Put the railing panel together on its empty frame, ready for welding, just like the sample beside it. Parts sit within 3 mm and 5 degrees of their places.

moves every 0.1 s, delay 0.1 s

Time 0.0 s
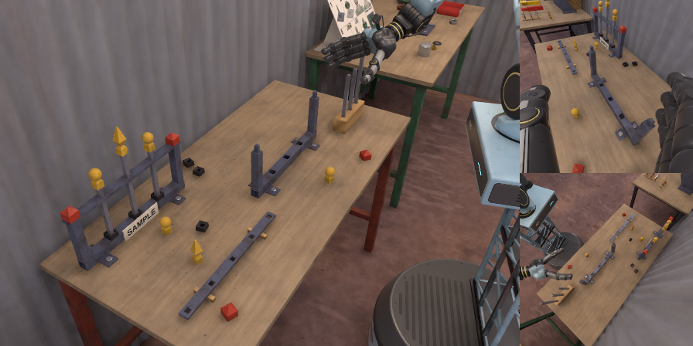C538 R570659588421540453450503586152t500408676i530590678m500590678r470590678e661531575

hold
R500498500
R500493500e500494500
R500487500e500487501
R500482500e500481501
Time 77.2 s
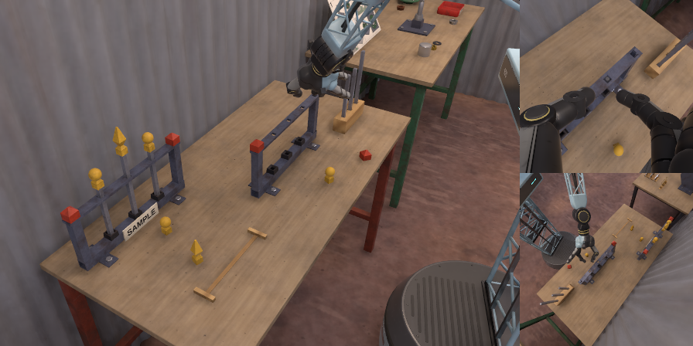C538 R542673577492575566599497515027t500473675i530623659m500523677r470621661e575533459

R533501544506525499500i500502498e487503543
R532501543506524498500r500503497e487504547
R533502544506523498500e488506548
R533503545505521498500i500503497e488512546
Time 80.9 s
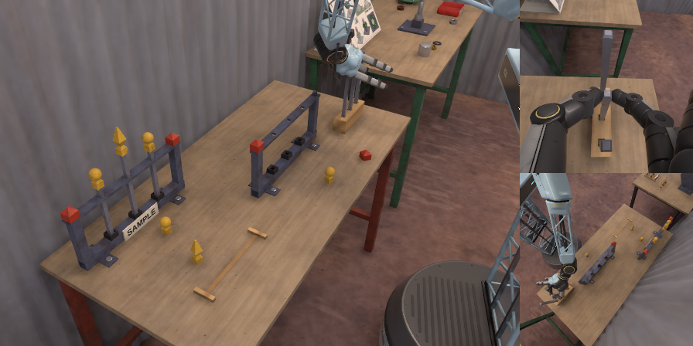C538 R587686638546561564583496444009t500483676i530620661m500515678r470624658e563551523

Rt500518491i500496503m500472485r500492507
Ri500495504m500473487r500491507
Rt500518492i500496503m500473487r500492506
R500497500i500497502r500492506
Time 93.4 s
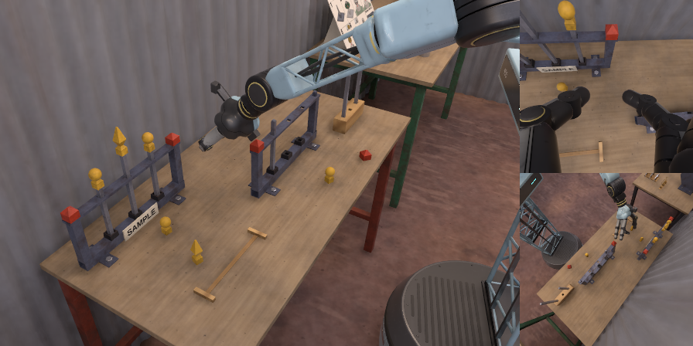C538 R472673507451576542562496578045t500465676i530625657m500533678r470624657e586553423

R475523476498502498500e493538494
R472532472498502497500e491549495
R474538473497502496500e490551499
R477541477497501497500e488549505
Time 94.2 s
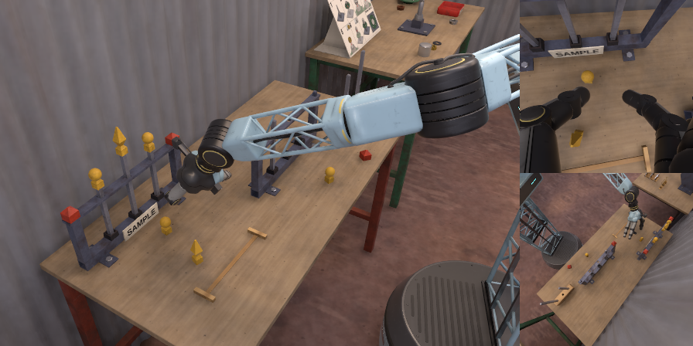C538 R453703487461583540566495575045t500465676i530625657m500533678r470624657e579593422

R486533488498500499500
R489526490
R492518493
R496511495
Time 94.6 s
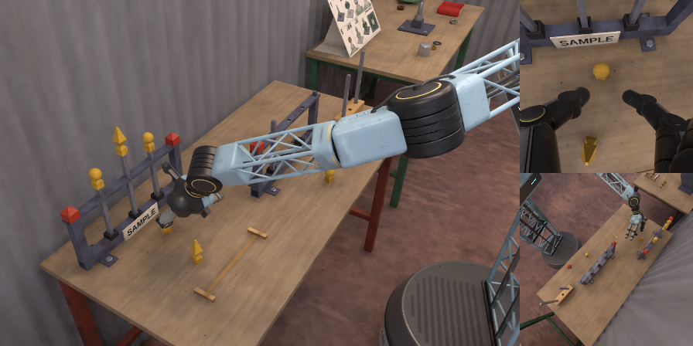C538 R448717482463584539567494574045t500465676i530625657m500533678r470624657e575608429

R498504498
hold
R500500501
hold
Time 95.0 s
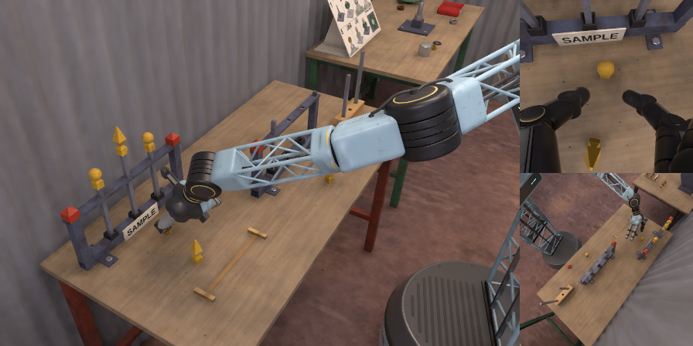C538 R447719481463584539567495574045t500465676i530625657m500533678r470624657e575611431

R503497498
R509490493500501500500
R515489487500501501500
R520496483500501501500e515494476
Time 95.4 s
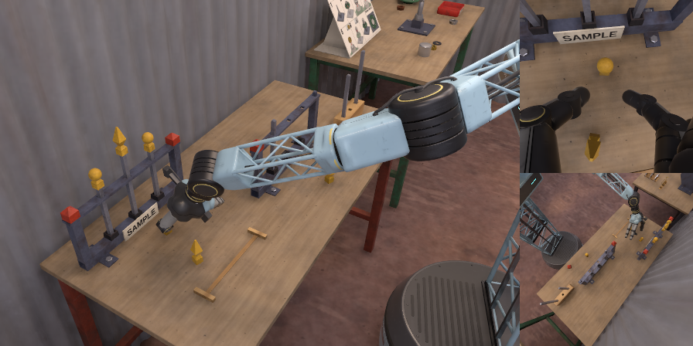C538 R449716479463584539567496574045t500465676i530625657m500533678r470624657e576609428

R520505484500501500500e514500480
R515509488e510504487
R508508493e507505493
R503504498e502504498
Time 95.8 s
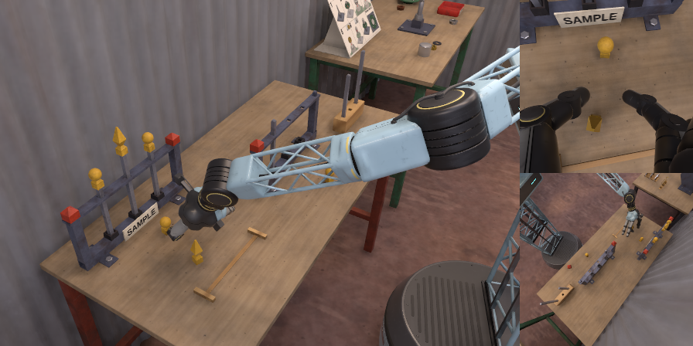C538 R457718473463584539568496573045t500465676i530625657m500533678r470624657e582607420

hold
hold
R494503506
R486508512
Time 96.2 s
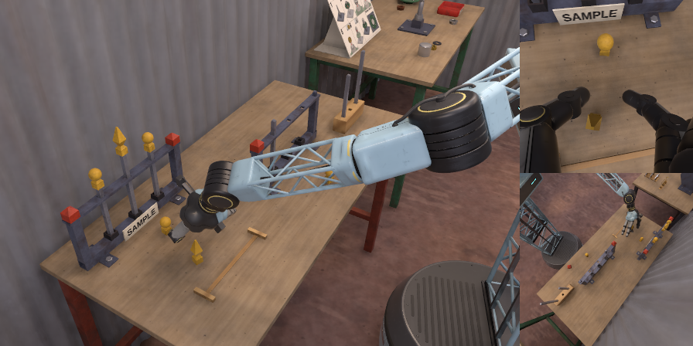C538 R457719473463584539568496573045t500465676i530625657m500533678r470624657e583608419

R480513519499499500500
R477515521499498500500
R476516522500498500500
R476516522500498500500
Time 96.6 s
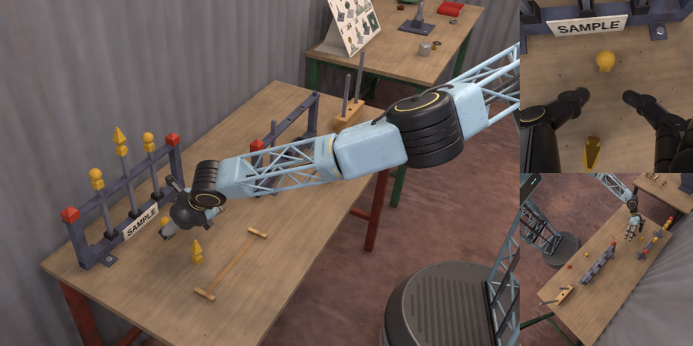C538 R448725481463584539567496574045t500465676i530625657m500533678r470624657e576614430

R478516520
R482515517t500502500m500499500
R487513512m500498500
R491511507t500506499i500496504m500491498r500496504
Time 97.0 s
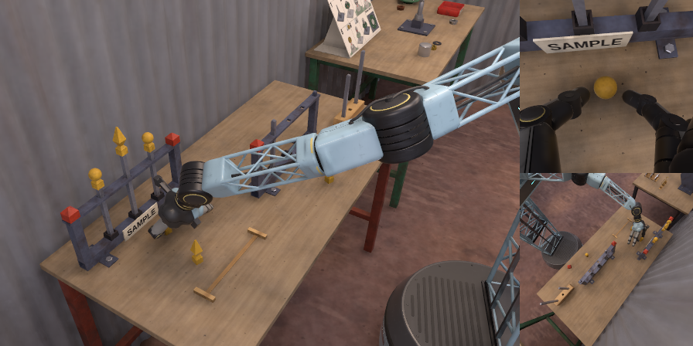C538 R439731489463584538566495575044t500465676i530625657m500533678r470624657e569623446

R496506503499499500500t500501500i500500501m500499500r500501500
Rt500505499i500498502m500494499r500498501
Rt500499500i500501499m500503501r500501499
Rt500501500m500501501r500502498
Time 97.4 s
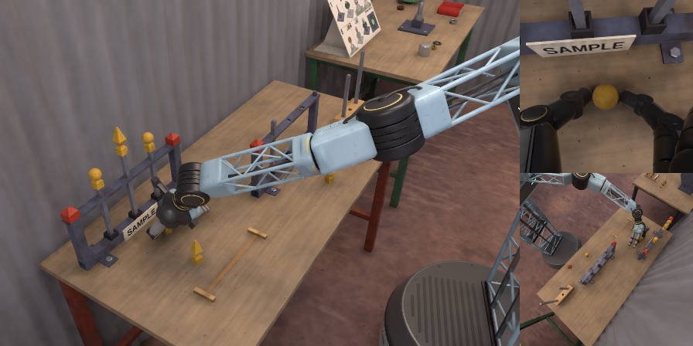C538 R437734490463585537565496576035t500469675i530623659m500528677r470621660e568626451

Rt500503501i500502498m500498501
R500500500
Rt500504500m500495500
Rt500505500m500495500
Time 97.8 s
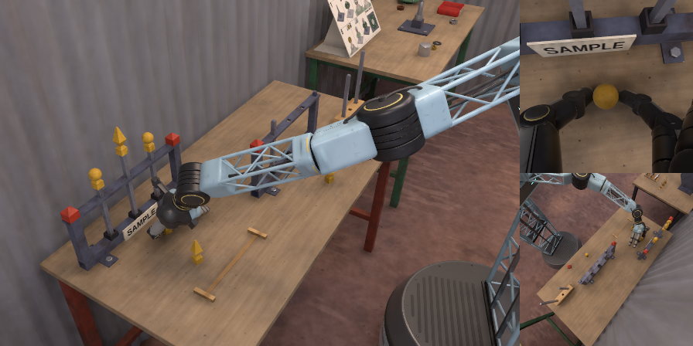C538 R437734490462585537565496576032t500471676i530623659m500526678r470622660e568626451

Rt500505500m500495500
Rt500505500m500495500
Rt500505500m500495500
Rt500501500m500495500
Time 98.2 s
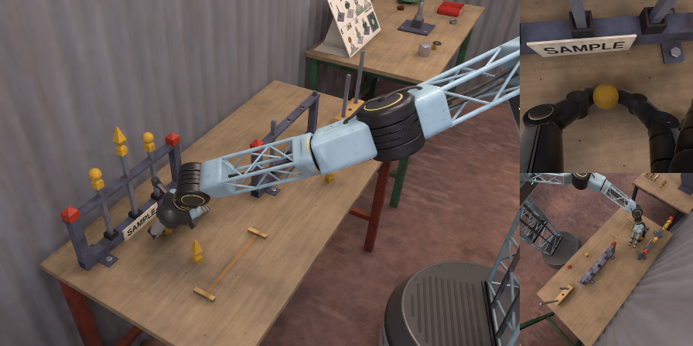C538 R437734490462585537565496576021t500476676i530622659m500520678r470622660e568626451

Rt500499500m500495500
Rt500504499i500502498m500495498r500503498
Rt500510497i500499501m500488495r500499500
Rt500516494i500495504m500481491r500495504
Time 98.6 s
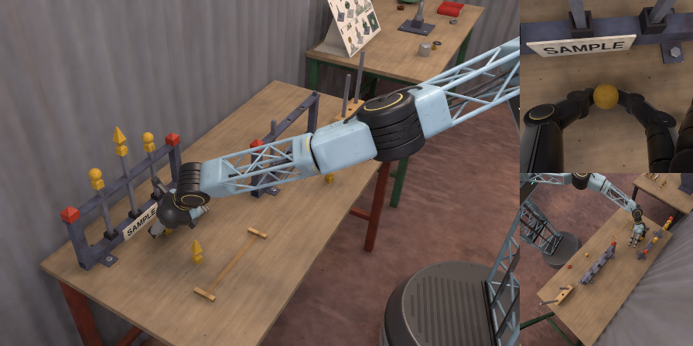C538 R437734490462585537565496576017t500477676i530622659m500518678r470623659e568626451

Ri500492507m500480491r500492506
Rt500515494i500491507m500479491r500492506
Ri500492506r500492506
R500498500i500493505r500492505
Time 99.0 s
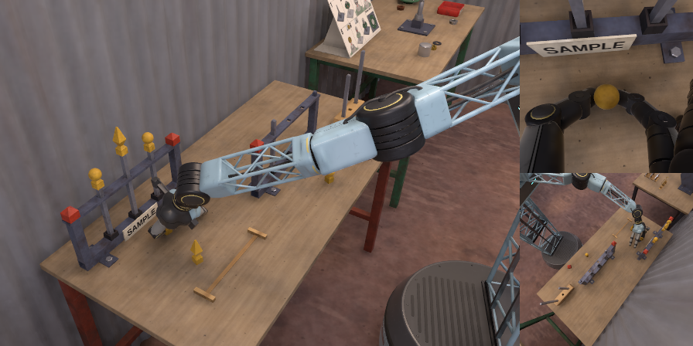C538 R437734490462585537565496576015t500479675i530613666m500517677r470614665e568626451

R500494500r500492505
R500489500i500496502r500492505
R500483500r500492505
R500480500i500497502r500492505
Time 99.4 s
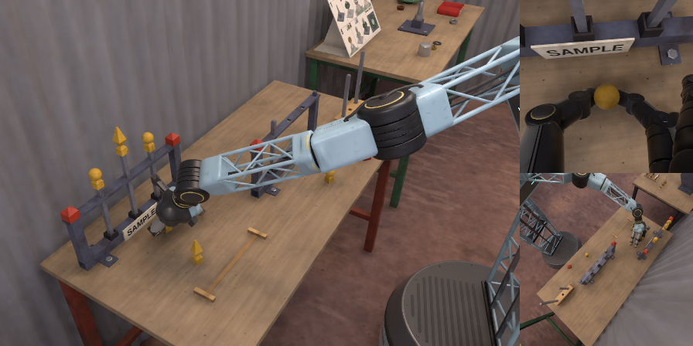C538 R437731490462585537565496576015t500479675i530606671m500517678r470605671e568624450

R500485500i500495503r500494503
hold
Ri500498501
Ri500499501r500497501
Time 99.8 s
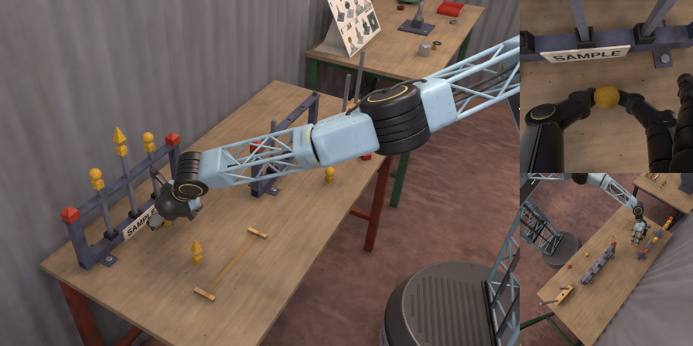C538 R437726490462585537565496576015t500479675i530602674m500517678r470597675e568619447

R501497501e502502497
R504490504
R507480507i500502498
R511469509500499501500
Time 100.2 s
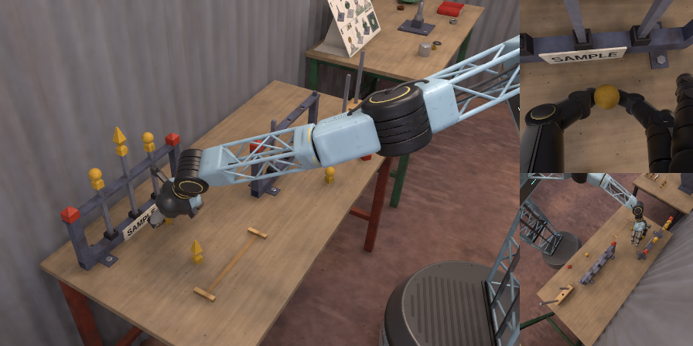C538 R438724491462585537565496576015t500479675i530602674m500517678r470595676e568619446

R515462513
R517456514501499500500i500497501
R518453516501498499500i500494503
R519453517
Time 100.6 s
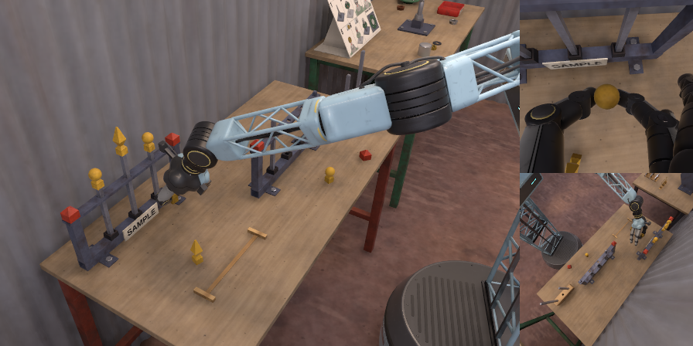C538 R445707496460584537563496577015t500479675i530602673m500517678r470595676e570601436

R519453518500499500500i500495502e508451490
R520454518500499500500
R522456520501498499500
R525459524501498499500
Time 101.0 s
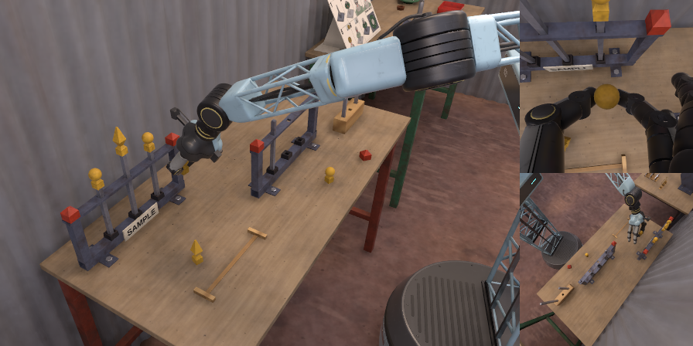C538 R453687504459584535561497579015t500479675i530596676m500517678r470595676e573578432

R528463526
R532470529500499500500
R535477532500498500500
R537487535500498499500
